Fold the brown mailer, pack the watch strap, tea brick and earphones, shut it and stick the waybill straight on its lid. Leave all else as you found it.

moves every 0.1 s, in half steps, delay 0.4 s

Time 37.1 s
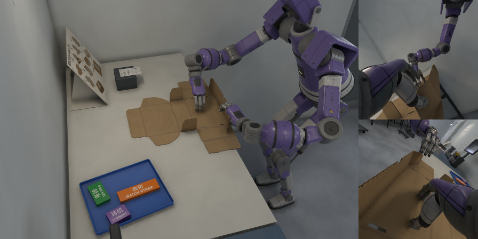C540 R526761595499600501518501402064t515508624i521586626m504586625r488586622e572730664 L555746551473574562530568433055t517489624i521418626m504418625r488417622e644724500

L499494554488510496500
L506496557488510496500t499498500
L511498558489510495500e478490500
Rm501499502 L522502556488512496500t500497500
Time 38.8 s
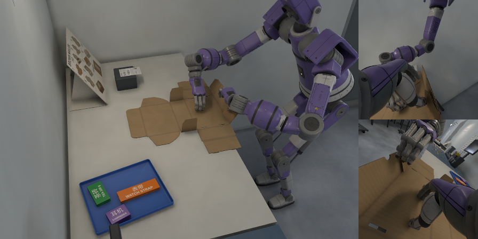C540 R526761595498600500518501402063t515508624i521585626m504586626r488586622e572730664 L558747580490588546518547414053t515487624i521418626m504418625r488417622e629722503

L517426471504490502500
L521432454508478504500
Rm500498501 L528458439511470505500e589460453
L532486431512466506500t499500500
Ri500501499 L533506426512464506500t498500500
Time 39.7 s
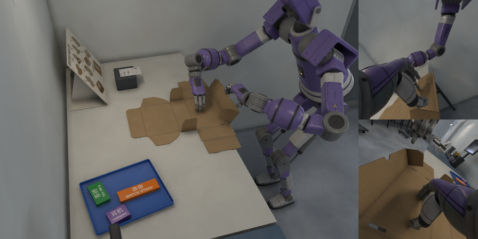C540 R526761595499600500518501402063t515508624i521586625m504586625r488586622e572730664 L566733564473583549536555425055t516489624i521418626m504418625r488417622e651710491

L523524442509474506500e558472503
L515540441509472506500e560516519
Ri500499500 L508558441509470506500e562564540
L501572448509472506500e553598558
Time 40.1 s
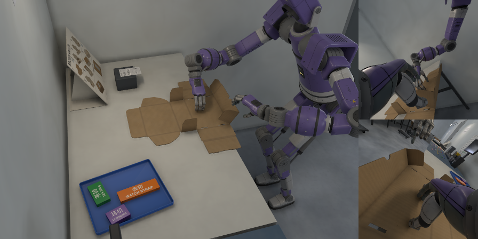C540 R526761595498600501518501402064t515508624i521587625m504586625r488586622e572730664 L571737551460578548547562438055t515489624i521418626m504418625r488417622e666703489

Ri500498500 L491584455507478503500e530612567
Rm501499501 L475590464e495606562
L455578473e458582541
L426550485e428556519
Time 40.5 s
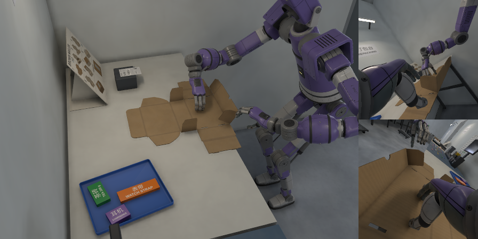C540 R526761595499600501518501402064t515508624i521587625m504586625r488586622e572730664 L573747538446572543556569454055t515489624i521418626m504418625r488417622e681711496

L426510495e432520496
Ri500498500 L453474503496500498500e459488480
L484444509494504495500e485456461
L491422516492510491500e484430445
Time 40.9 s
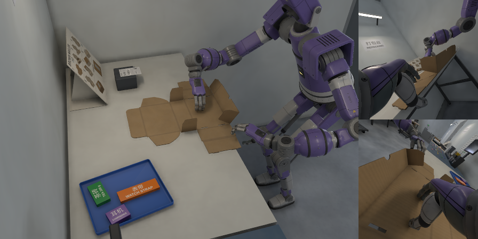C540 R526761595499600501518501402064t515508624i521587625m504586625r488586622e572730664 L567762532444571542558570458055t515489624i521418626m504418625r488417622e678726505

L485412527491514487500t499498500
Ri500497500 L483414541488514486500
L482418554488514486500
L481430564488514486500t499497500
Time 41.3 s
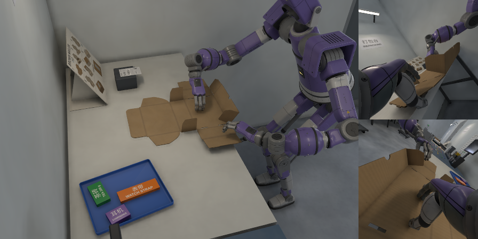C540 R526761595499600501518501402064t515508624i521587625m504586625r488586622e572730664 L559755533447574541558567455056t515490624i521418626m504418625r488417622e669726501

L477442579487516485500
Ri500498501m500500502 L475456590485516486500
Rm500501502 L489468586485516486500t500496500
L520476554483518485500
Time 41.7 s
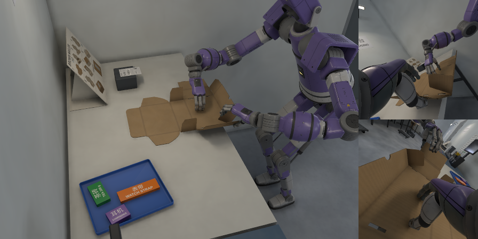C540 R526761595499600501518501402063t515508624i521586625m504585625r488586622e572730664 L556737544460583539559556442056t514490624i521418626m504418625r488417622e658708490

L528482534479518483500
L502484538476520483500t502498500
L466488553476520483500
Ri500498500 L448490555476520483500t501501500
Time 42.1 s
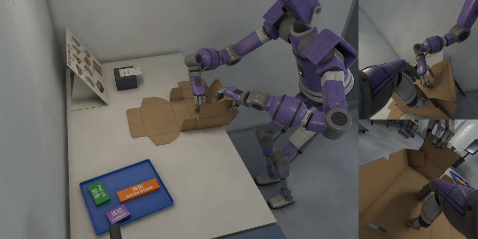C540 R526761595499600501518501402063t515508624i521586626m504585625r488586622e572730664 L554731559471589534557545431055t514488624i521418626m504418625r488417622e646708490

Rm501502501 L456492545481516487500t500502500
L476496524490508492500
hold
Ri500497499 L499500498500500500500
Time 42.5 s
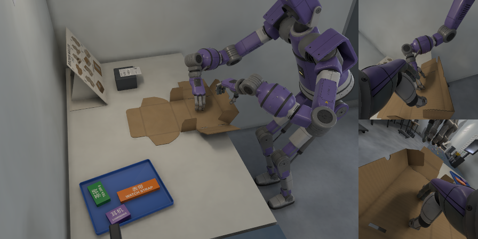C540 R526761595499600501518501402063t515508624i521586626m504585626r488586622e572730664 L552728568488597519550523417053t515486624i521418626m504418625r488417622e626707496

hold
R502500506504500499500t500504500i500496499m500497500r500496500 Lt500505500i500496500m500496500r500496500
R500460510500502500500t500507500i500498500m500498500
R497420509490506500500t501519499i500492500m500493499 L482506505497504499500t500504500
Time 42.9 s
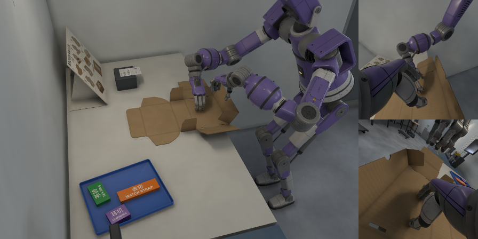C540 R526761595499600501518501402063t515508624i521586626m504586625r488586622e572730664 L550727571492598515548517414054t515488624i521418626m504418625r488417622e619706499

R496398512477512499500t502531495i500484499m500490499 L449518518489510495500
R507410524468516500500t500496500i500500501m500499500 L425534528483516493500e415490559
R521424541464518501500 L417550531480518492500
R542448556463518499500 L434566524481518494500
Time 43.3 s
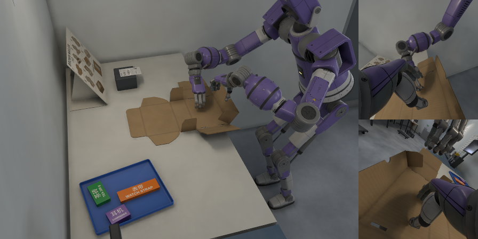C540 R526756596499600499517500401056t515512624i521583625m504584625r488583622e572730664 L549727571492598515547517414061t515492624i521415626m504415625r488414622e619706499

R559470564463518499500e583554571 L460584516483516493500
R570486566463516499500e603558567 L481598511485512493500m500498500
R569496574464516498500e616552565 L494600502
R570498576464516498500e625544557 L500590500
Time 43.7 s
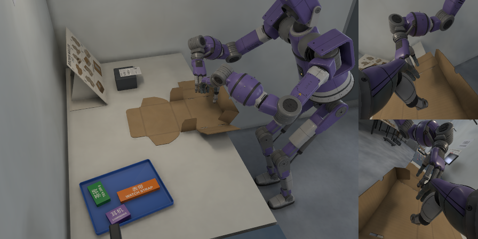C540 R529737603497597475504475403051t515514624i521581626m504579625r488583622e578732676 L534737576498600504537504407062t515492624i521415626m504416625r488414622e602705513

R570496573466518500500e635538543 L500574500
R570508569466516500500e640536522 L499554503
R561534560470514499500
R543566541479510498500 L503520498497500499500i500498500
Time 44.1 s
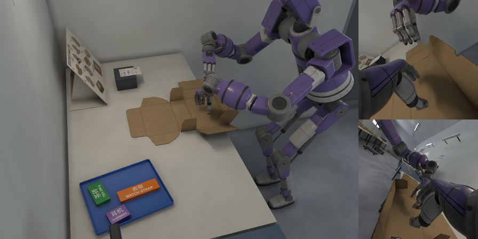C540 R543734616492587451493451413055t515512624i521581626m504582625r488583622e600743689 L532756577502600497531497405063t515493624i521415626m504414625r488414622e600712519

R519594516 Li500497500m500498501
R496584501497500499500 Li500496500
R469538497
R451494500 Li500495501
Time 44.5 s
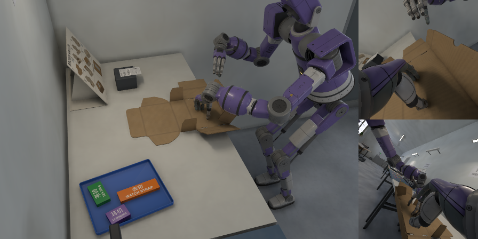C540 R554737627487576436485435425055t515512624i521581626m504582625r488583622e621748691 L531761577500600499532499405061t515493624i521417625m504415625r488414622e600714520

R445474502 Lm499498501
R447476498
R446482489 L502518499i500494500m499497501
R446492482
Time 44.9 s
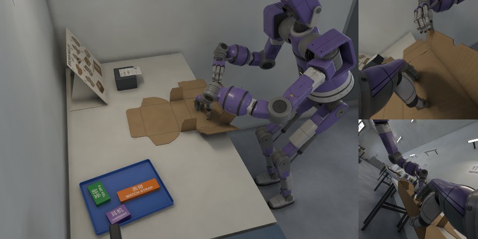C540 R552749627486574434485433428055t515512624i521581626m504582625r488583622e629751687 L531761577500600499532499405062t515493624i521416625m504415625r488414622e601714520

R448498475t498501500 Li500494500
R456500468t498502500 Li500493500
R467498460503496501500
R481496455507490500500t498502500
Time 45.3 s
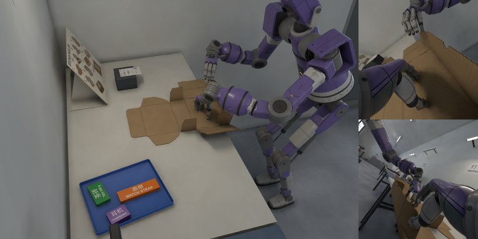C540 R541745626487574434485433427056t516510624i521581626m504582625r488583622e617749687 L531761577500600499531499405062t515493624i521416626m504415625r488414622e601714520

R494496453510482500500t498502501 Li500492500
R509494453512478499500t498503501
R520494452512476499500 Lm500497501
R529496451513476498500 Li500491499
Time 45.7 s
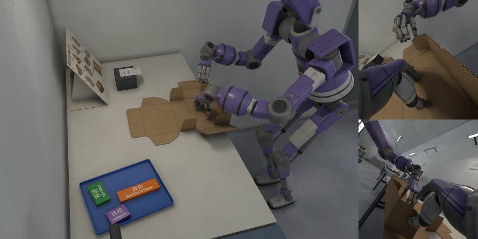C540 R534744619488575435486434426056t516511624i521581626m504582625r488583622e608748684 L531761577500600499531499405062t515493624i521416625m504414625r488414622e601714520

R536500450512474499500e477496477
R544504455513474501500t501502499
R548508464513476501500 Lm499496502
R555512474513476501500 Li500499500
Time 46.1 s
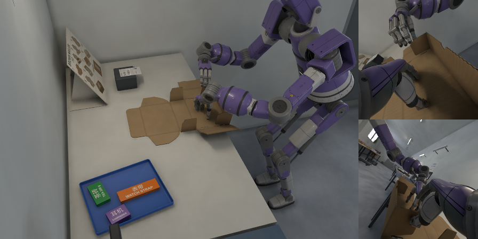C540 R537743609499581442499442419055t513512625i521581626m504582625r488583622e597745680 L531761577500600499531499405063t515493624i521416625m504414625r488414622e601714520

R556516483511476502500t502501500 Li500501501
R546518490508480502500 Li500505501m499495502
R524512496 Lt500499500i500503501m499496502
R507506500502496499500t502500500 Lt501492500i500507501m500500501
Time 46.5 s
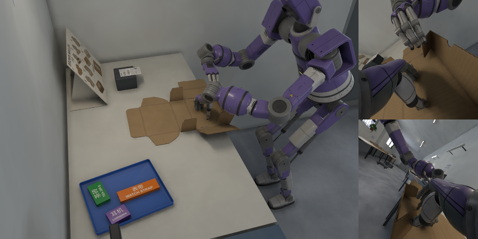C540 R546744602507586449513449415054t513513624i521581626m504582625r488583622e595745678 L531761577500600499531499405066t515493624i521407625m504415624r488414622e601714520

Lt501485499i500511500m500503500
Lt500501500i500506500m500498501
R497500499t502499500 Li500507500m500497501
Lt499510500i500507500m500495501
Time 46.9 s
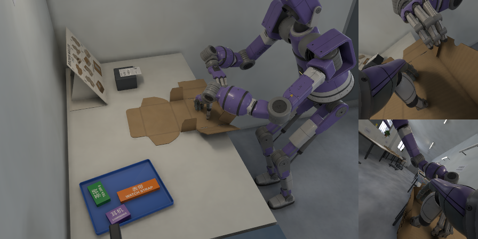C540 R554747600512588454523453415054t514513624i521581626m504582625r488583622e596745678 L531761577499600499531499405065t515492624i521408625m504416625r488414622e601714520

Rt502498500 Lt499510500i500508500m500494501
R498494501 Lt500507500i500509500
R498462511500504500500 Lt500502500m500494501
R497430524497508499500 Lt500499500i500510501m499493502
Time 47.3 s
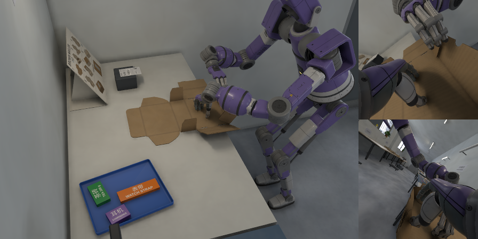C540 R554747600512588455523453415054t515513624i521581626m504582625r488583622e595745678 L531761578500600499532499405058t515487624i521410625m504417625r488414622e600714520

R496428544493518500500 Li500510501
R498448560488528501500t500499500 Lt500498500i500511501
R497482573487534502500t499500500e569514547 Li500511500m499492502
R495506581486534500500e587520542 Li500511500
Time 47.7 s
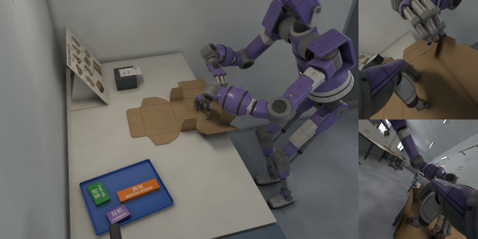C540 R554742602511588454522453414055t516512624i521581626m504582625r488583622e595744678 L531761578500600499532499405066t515495624i521411625m504416624r488414622e601714520

R496520586486534500500e597518535 Li500511500
R496520586486534500500e596514526 Lm500492502
R494522587487536502500t499500500e594512515
R493528585488534501500e590512503 Lm500491501
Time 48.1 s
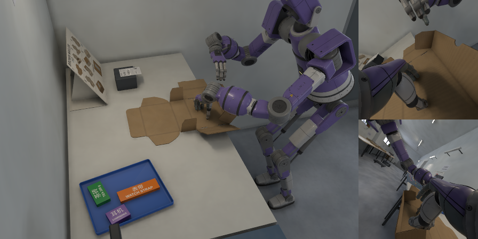C540 R553734616499584445503445416055t516511624i521581626m504582625r488583622e606745689 L531761578500600500532500405063t515493624i521414625m504416625r488414622e601714520

R490542577488534501500e585512489 Li500507500
R486556564487534499500 Li500506500
R478570549488530501500 Li500505500
R471578535491524501500
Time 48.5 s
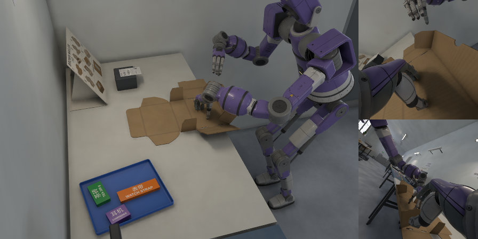C540 R552738634483578439483437424055t515511624i521581626m504582625r488583622e625748692 L531761578500600499532500405062t515492624i521416625m504415625r488414622e601714520

R459584526496514501500 Li500504500
R451584517
R432562494
R423530473 Li500503500m499494502
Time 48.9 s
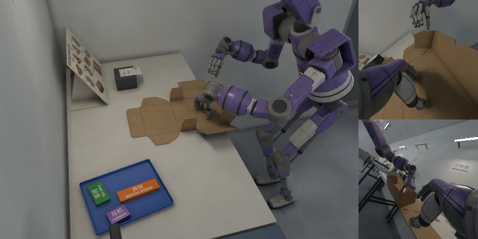C540 R548750645470572438469431435055t515511624i521581626m504582625r488583622e636751686 L531761578500600499532500405063t515492624i521416625m504413625r488414622e601714520

R443490471504500499500 Lm499495502
R476460480506498498500
R497432482509494496500 Li500502500
R500414476514488493500t500502500
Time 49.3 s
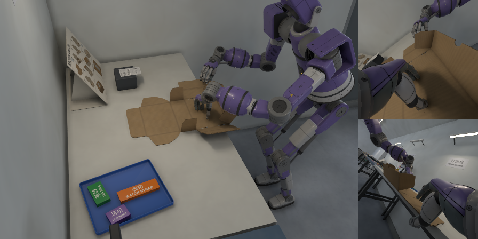C540 R535763644469572437468430436055t515511624i521581626m504582625r488583622e627752683 L531761578500600499532500405063t515492624i521416625m504413625r488414622e601714520

R503410462517486493500e447478529 Li500501500m500496502
R509416450517484493500t499503500e442480521 Li500500501
R513424435517484493500t498504500e438480512
R517434423517484493500e433478502 Li500499500
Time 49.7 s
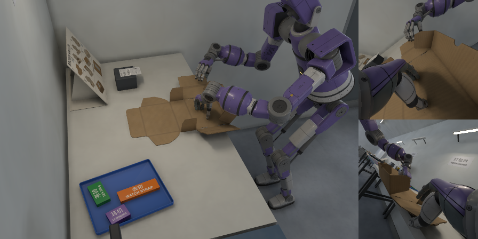C540 R533751640474576441469436430057t516510624i521581626m504582625r488583622e620750687 L531761578499600499532499405063t515492624i521417625m504413625r488414622e601714520

R520450410518484495500e433480488 Lm500497501
R527462408518484495500
R541476447521484495500t500504500 Li500498500m500498501
R550482485527482496500t501503501
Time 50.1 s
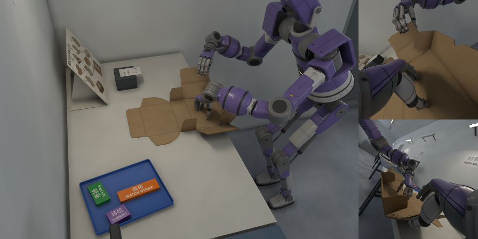C540 R536736628483584449474446420056t515511624i521581626m504582625r488583622e608745690 L531761577499600499532500405063t515492624i521416626m504412626r488414622e601714520

R532486480528480495500 Li500498500m500499502
R499486450528480495500
R477488428528480495500t501499499 Li500497500m500500502
R474490428527480496500t501498499
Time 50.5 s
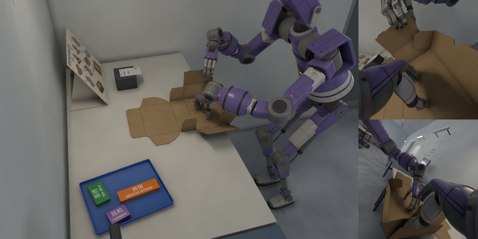C540 R542730617490591460481458411054t513512624i521581626m504582625r488583622e599742688 L531761577499600499531500405063t515492624i521416625m504412625r488414622e601714520

R484494455516488499500 Li500497500
R492498481
Lm500500502
Li500501500
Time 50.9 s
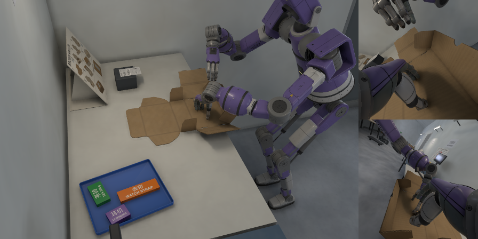C540 R543728606499598480494480402053t515513624i521581626m504582625r488583622e579732681 L531761577499600499531500405064t515492624i521414625m504412625r488414622e601714520

Lm500500501
hold
R497502499 Lm500501501
R496502498 Li500501500
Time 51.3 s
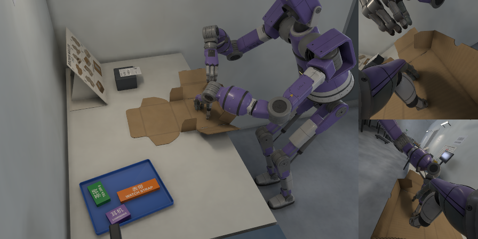C540 R542728604499599483496483402055t515512624i521581626m504582625r488583622e577731678 L531761578499600499532500405064t515492624i521413625m504413625r488414622e601714520

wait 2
L504518495i500501500
hold
Rt500499501i500502500m500499500 Lm500502502
Rt500494501i499508500m500490497r500493498 Li500502500
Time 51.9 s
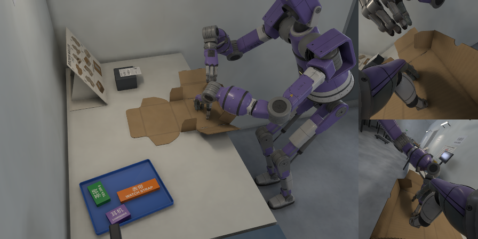C540 R542728604499599483496483402055t515512624i521581626m504582625r488583622e577731678 L531761578499600499532500405064t515492624i521413625m504413625r488414622e601714520

Rt500486501i497516500m501471480r501473488
Rt500480499i495520498m501465461r501462468
Rt500482498i495516498m501475456r502466455
Ri498509498m500490470r501484458
Ri499503499m501498487r501496476
Rm501499496
Rr500500497
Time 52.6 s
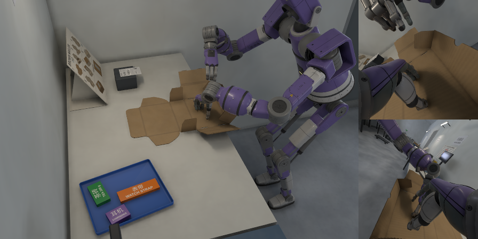C540 R542728604499599483496483402064t515495625i517600625m505548596r489549600e577731678 L531761578499600499531500405063t515492624i521415625m504413625r488414622e601714520

R478506503502496503500t500505501i499490501 Li500500501
R441514507507490510500t500510501i500484501
R410522507510486515500t500512501i500484495 Lm501502501
R399526505511484516500t500511499i500486488 Li500499500
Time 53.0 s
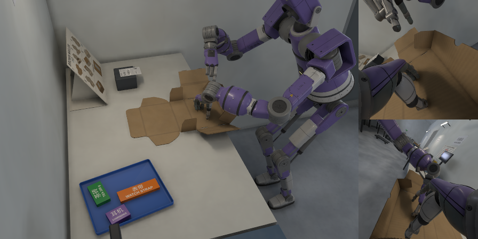C540 R542728604499599483496483402071t515488623i516605624m506544575r490540567e577731678 L531761578499600499531500405063t515492624i521415625m504414625r488414622e601714520

R400526504513484518500t500510494i500493491 Lm501503501
R399524502513484518500t500512487i500496493 Li500499499
R398524500513486518500t501510490i500500501
R399524502510488515500t500506501i500494497m500500498r500500499
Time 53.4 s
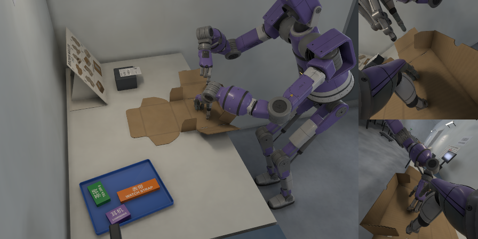C540 R529731605493599487505488401051t515499624i515587622m506543575r490540566e571725675 L531761578499600499532500405063t515492624i521415626m504413626r488414622e601714520

R406532505507492510500t499499500i500498496m500500499r501500500 Lm500503501
R414548506503496508500t499500497i500501500
R435568504t499504495i500499502m500500499r500500499
R454586500t500499497i500501498m500500501r500500501
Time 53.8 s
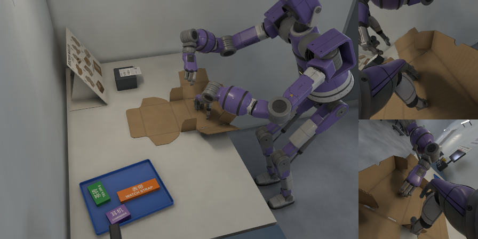C540 R511735606484599494515496401035t516512614i515581614m506543575r490540566e565719670 L531761578499600499532500405063t515492624i521414625m504414625r488414622e601714520

R474576498t500499500i500499499r499500500
R489542498t501503500i501496498m500500499r500501499
R497514499t500500499i500501500m500500501r500501500
Rt500504499i500497499m500500499r500500499
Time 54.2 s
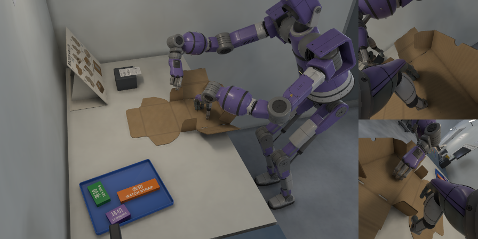C540 R494744607480598496520500402033t515514613i515580613m506543573r490540566e560711661 L531761578499600499532500405063t515492624i521414625m504414625r488414622e601714520

Rt500507498i500494498m500500497r500500497
Rt500499499i500501499m500501500r500500501 Li500501501
Rt500497497i500503497m500500502r500500502
Rt501498496i501499498
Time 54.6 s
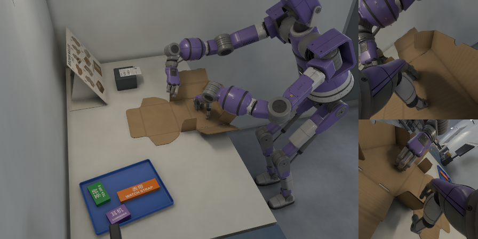C540 R490754607479598496519500402030t515516612i516577611m506543573r490541565e560711657 L531761578499600499531500405063t515492624i521414625m504414625r488414622e601714520

Rt501501496i501498498m500500501
Rt501503498i501496500
Rt500504499i500495500
Rt500505500i500495500
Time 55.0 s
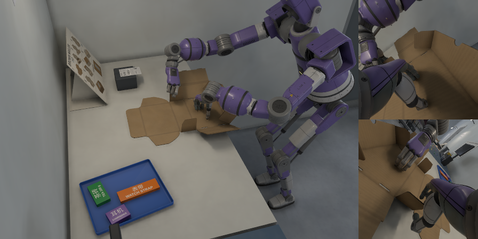C540 R491754607479598496519500402030t515516610i516577609m506544574r490540566e560712658 L531761578499600499532500405063t515492624i521414626m504414625r488414622e601714520

Ri500495500 Li500501500
Rt501503500i501495500
Ri501495500 Lm500504501
Rt501503500i501495500
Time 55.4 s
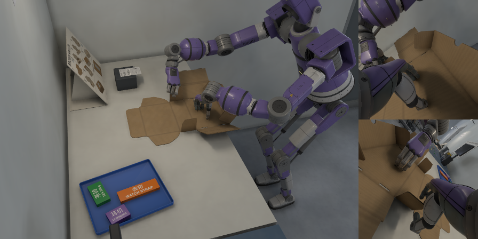C540 R491754607479598496519500402023t516519607i517572608m506544574r490540566e560712658 L531761578499600500532500405063t515492624i521414626m504414625r488414622e601714520

Rt500503500i500495500
Rt500504500i500495500 Li500501499
Rt500504500i500495500
Rt501504500i501495500
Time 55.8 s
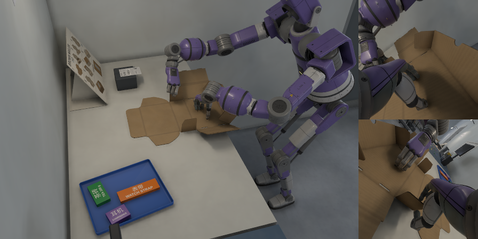C540 R491754607479598496519500402017t517523607i518566608m506544574r490540566e560712658 L531761578499600500532500405063t515492624i521414626m504414625r488414622e601714520

Rt501504500i501495500 Li500499500
Rt501504500i501495500
Rt500504500i501495500
Rt499504499i500495499 Lm500503501
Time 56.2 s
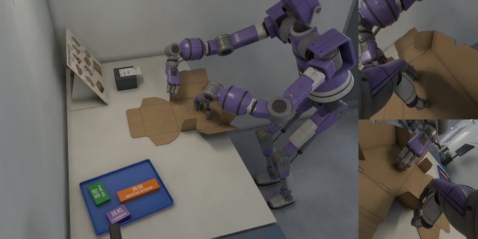C540 R491754607479598496519500402009t517528607i518560608m506544574r490540566e560712658 L531761578499600499531500405063t515492624i521415625m504414625r488414622e601714520

Rt500504499
Rt500504500
Rt500502500
Rt500502498i500497498m500500499r500500499
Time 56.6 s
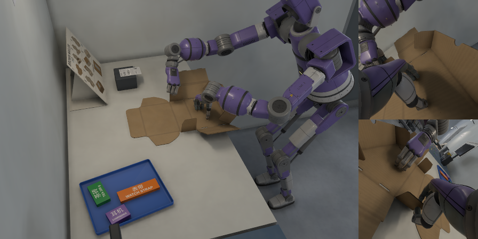C540 R491754607479598496519500402001t518533607i519554608m506544574r490540566e560712658 L531761578499600499531500405063t515492624i521414625m504414625r488414622e601714520

Rt501505496i502493496m500500497r500500497
Rt501508495i502491494
Rm500500497r500500497 Li500500501
Rt500509496i500491495m500500497r500500497
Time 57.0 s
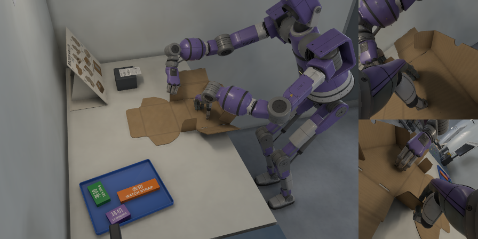C540 R491754607479598496519500402000t517536606i519552608m506544574r490540566e560712658 L531761578499600499531500405063t515492624i521414625m504414625r488414622e601714520

Rt501509496m500500497
Rm500500497r500500497
Rm500500497r500501497
hold
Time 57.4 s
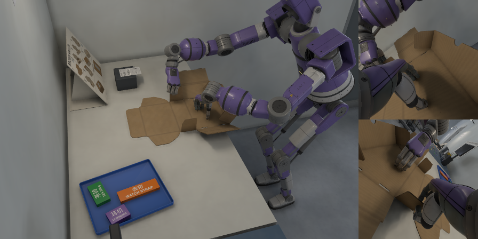C540 R491754607479598496519500402000t517536606i520551607m507544570r490541562e560712658 L531761578499600499531500405063t515492624i521414626m504414625r488414622e601714520

Rm500500497r500501497
R507494495499500503500
R516486491498500508500 Lm501504501
R527482496498500511500m500500497r500501499
